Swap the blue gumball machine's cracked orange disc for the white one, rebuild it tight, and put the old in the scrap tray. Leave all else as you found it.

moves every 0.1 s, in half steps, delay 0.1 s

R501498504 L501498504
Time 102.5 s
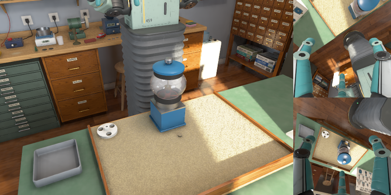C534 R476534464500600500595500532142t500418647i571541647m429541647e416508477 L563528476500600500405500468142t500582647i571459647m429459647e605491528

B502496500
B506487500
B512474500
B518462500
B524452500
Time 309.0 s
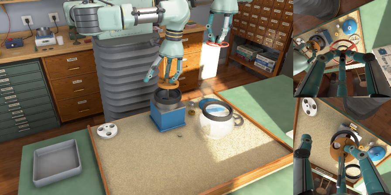C534 R518600432489599495592512537068t500410644i517505651m484507649e455541425 L566568448492600495584509553015t500519646i512495649m487493648e604536506

Rt500520503
Lt499490496i475507486
Rt500515499m507499497
Rt500519499
Rt500520499
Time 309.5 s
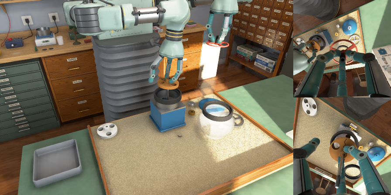C534 R518600433489599495592512537052t500432647i516504650m483506649e455541425 L566568448492600495584509553015t500519646i512495649m487493648e604536506

Rt500516500
Rt500513501
Rt500512501
Rt500512500
Rt500513500
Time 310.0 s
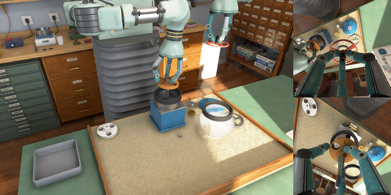C534 R518600433489599495592512537035t500458647i515504650m483506649e455541425 L566568448492600495584509553015t500519646i512495649m487493648e604536506

Rt500513500
R497496500500502497500t500513500
R497494500501502496500t500513500
R497490500503502492500t500513500
R496484501504500490500t500508499i489499496
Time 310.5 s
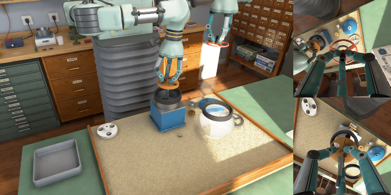C534 R518600433490599496592511537022t500478647i515504650m483506649e455541425 L566568448492600495584509553015t500519646i512495649m487493648e604536506

R496474501506500489500t500501498i484496493m513496495 Lt499490496
R497462503506500489500t500503496i478492488m519492490 Lt499490496
R497450503504500490500t500508494i472489483m526489485 Lt499490496
R497442503503500492500t500509495i472491483m527489484 Lt499490496
R496444501502500493500i472493484 Lt499490496
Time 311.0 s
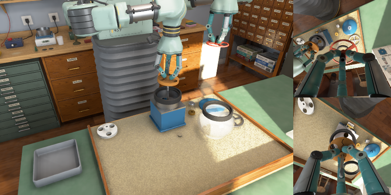C534 R518595433496600499593504537014t500486644i514500648m484505648e451540423 L566568448492600495584509553015t500519646i512495649m487493648e604536506

R496452501502500493500i472494484 Lt499490496
Lt499490496
R497482503 Lt499490496
Lt499490496
Lt499490496
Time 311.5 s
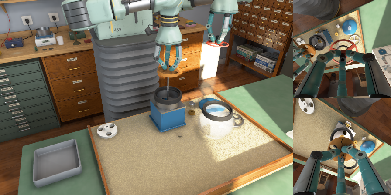C534 R518587433500600500593500537014t500486644i514499648m484505648e449536423 L566568448492600495584509553015t500519646i512495649m487493648e604536506

Lt499490496i475506486
Ri471495484 Lt499490496
R496494501 Lt499490496
R496486501 Lt499490496
R493474501 Lt499490496
R493456501 Lt499490496
R493440501 Lt499490495
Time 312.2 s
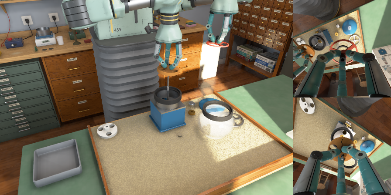C534 R518585433500600500593500537014t500486644i514499648m484505648e449535423 L566568448492600495584509553015t500519646i512495649m487493648e604536506

R494424500t500506497i471496484 Lt499490495
R494416500 Lt499490496
R489416497 Lt499491496
R480424494
R461442482i470497484
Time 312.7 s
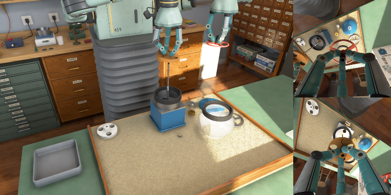C534 R517571432500600500593500537014t500486644i513499648m484505648e448526426 L566568448492600495584509553015t500519646i512495649m487493648e604536506

R438458471
R410478456
R388492447
R374502441
R368508438
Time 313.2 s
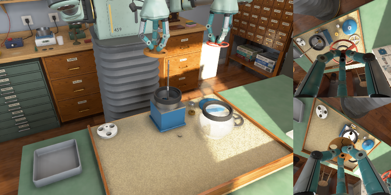C534 R504565425501600500593500537014t500486644i513500648m483504648e436520424 L566568448492600495584509553015t500519646i512495649m487493648e604536506

R367510437
R368510436
R369506437
R368504438
R367502440m527490484
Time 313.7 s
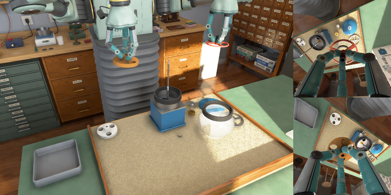C534 R479567413501600500593499537014t500486644i513500648m483504648e412522422 L566568448492600495584509553015t500519646i512495649m487493648e604536506

R365506438
R367508437i470497483
R368514436
R371520436
R374528436
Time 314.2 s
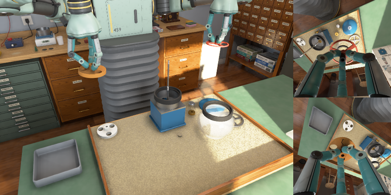C534 R453569400501600500593499537013t500486644i513500648m483504648e390524426 L566568448492600495584509553015t500519646i512495649m487493648e604536506

R375538437
R377548439t500505498m528491484
R384562443
R391576447
R403594455 Lt499490496
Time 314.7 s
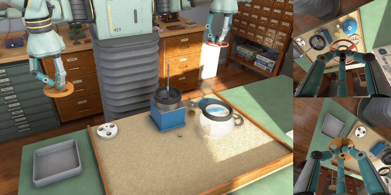C534 R430578388501600500593499537014t500486644i513500648m483504648e375529431 L566568448492600495584509553015t500519646i512495649m487493648e604536506

R417608460 Lt499490496m527513482
R438620471 Lt499490496
R458628480 Lt499490496
R476634490 Lt499490496
R487636496 Lt499490496
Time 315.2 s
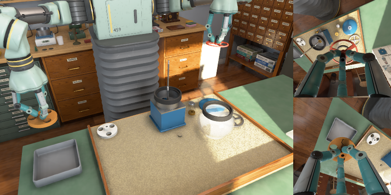C534 R416601381500600501593499537014t500486644i513500648m483504648e368541433 L566568447492600495584509553015t500519646i512495649m487494648e604536506

R496628501 Lt499490496m527512482
R499616504 Lt499490496
R501590504 Lt499490496i475506487
R501566504t500504498 Lt499490496
R501538504i469497483 Lt499490496
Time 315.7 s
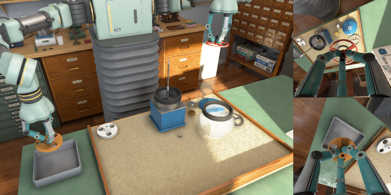C534 R415624380500600500593500537013t500486644i513500648m483504648e368553432 L566568447492600495584509553015t500519646i512495649m487494648e604536506

Rm529491483 Lt499492496i478505488m524511484
Lt499494497i480504490m521509487
Lt499494497
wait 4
R503496503
hold
hold
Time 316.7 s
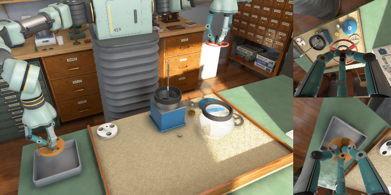C534 R415628380500600500593500537014t500486644i513500648m483504648e368556432 L566568448492600495584509553016t500520646i512495649m487494648e604536506

R503496503
hold
Rt500503499
R500496503
R500498503m529492483
R499510501500500497500
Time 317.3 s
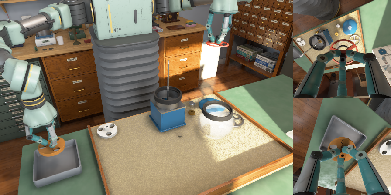C534 R416628380500600500593500537014t500486644i513500648m483504648e368556432 L566568448492600495584509553016t500520646i512495649m487494648e604536506

R497528503503500494500t500504498
R494556500506500489500
R496578499506500486500
R496584499
R497578500502500493500i469498483
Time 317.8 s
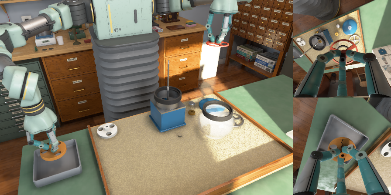C534 R415635380505600502593495537014t500486644i513500648m483505648e368560432 L566568448492600495584509553016t500520646i512495649m487494648e604536506

R500560503t500503499
R500542503
R500528503
R499520501
R500512500
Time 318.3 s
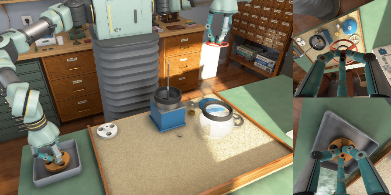C534 R415647380508600503593491537014t500486644i513500648m483505648e370566432 L566568447492600495584509553016t500520646i512495649m487494648e604536506

hold
hold
hold
Rt500502499i476495487m522491488
R500502503500498500500t500501500i491499497m508498497 L499498501
Rt500499500i500501500m499500500
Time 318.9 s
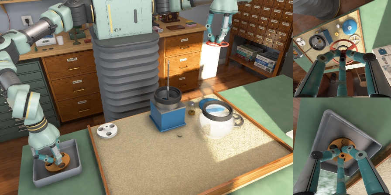C534 R415648380508600503593491537014t500486644i513500648m484504648e371567432 L566568448492600495584509553016t500520646i512495649m487494648e604536506

R500500503500500500500t500498500i501502500m498501500
R500490503t500497500i502502500m497502500
R499476504t500496500i503503500m497503500
R499448504t500487501i514512498m491509498
R500422506t500489501i510512498m494507498
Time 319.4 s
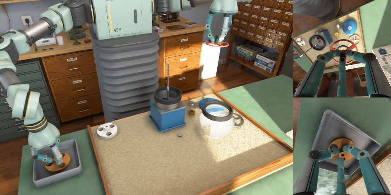C534 R415647380508600503593491537022t500481645i517502648m480507648e370567432 L566568447492600495584509553016t500520646i512495649m487494648e604536506

R510408513t500494502i506510499m497505499
R521408524
R540426545500500503500i499502500m501501500
R558446563
R578472580499500504500
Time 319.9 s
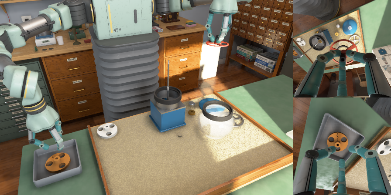C534 R418632384508600503593492537039t500473647i524514647m475513647e367560433 L566568448492600495584509553016t500520646i512495649m487494648e604536506

R589492589497500506500m501500500
R595504592
R596510594499500504500
R596512594500500506500
R597512595500500506500e563516467
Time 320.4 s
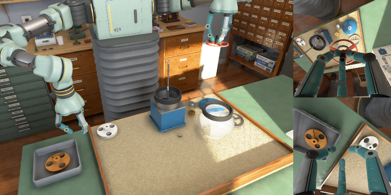C534 R436631400504600501593496537039t500473647i524514647m476513647e370560431 L566568448492600495584509553016t500520646i512495649m487494648e604536506

R595512592497500506500e570514466
R588512585499500504500
R571508570499500504500
R552506550 Lt499494498i480505490m520510488
R531502532
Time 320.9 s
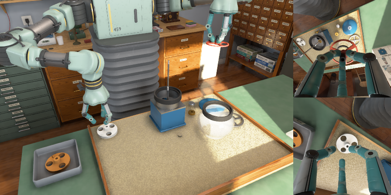C534 R452633416500600500593500537039t500473647i524514647m476513647e382563425 L566568448492600495584509553016t500520646i512495649m487494648e604536506

hold
Lt499493497m521510487
hold
hold
R499510501
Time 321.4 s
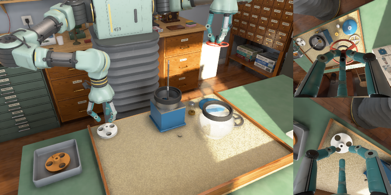C534 R455634418500600500593500537039t500473647i524514647m476513647e386564424 L566568448492600495584509553016t500520646i512495649m487494648e604536506

R499526501
R499546501
R497558503
R497556503
R499544501
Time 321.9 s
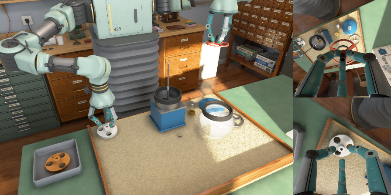C534 R455641418500600501593500537039t500473647i524514647m476513647e386567424 L566568448492600495584509553016t500520646i512495649m487494648e604536506

R499532501
R500524500 Lt499493497m521509488
hold
hold
hold
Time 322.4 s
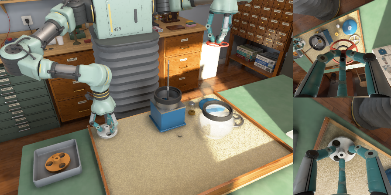C534 R455647418500600500593500537039t500473647i524514647m477513647e387572425 L566568448492600495584509553016t500520646i512495649m487494648e604536506

hold
R499500501500498500500t500509500i492496500m507496500
R499498501t500512500i489494500m511494500
Rt500513500i489494500m511494500
Rt500503500i490494500m510494500
Rt500503498i496497497m504497497
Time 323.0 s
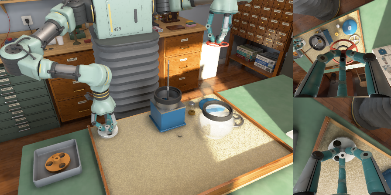C534 R455647418500600500593500538018t500484648i515509647m485509647e387572425 L566568448492600495584509553016t500520646i512495649m487494648e604536506

Rt500509494i489494492m510494492
Rt500514492i485492489m515492489
R500496503
R499488504t500511494
R499474504
